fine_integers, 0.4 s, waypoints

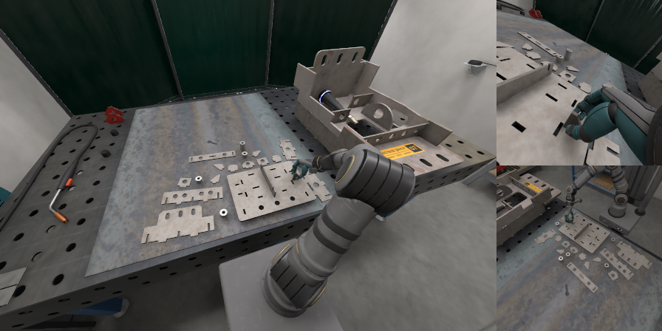R 409 -214 57, 0 34 -94, 100 0 -1, 20, tips 13 23 104, 18 56 105, 3 56 105. Base. Camera 16 134 628, 65 -21 -73, -30 -95 0
40897,-21405,5727,-20344,-20277,-3508,1971,1278,2326,10431,1769,5553,10539,319,5561,10501,0,0,0

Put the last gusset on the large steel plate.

40900,-21426,5753,-20352,-20281,-3505,391,1288,3082,10435,1769,4571,10550,319,4673,10510,0,0,0
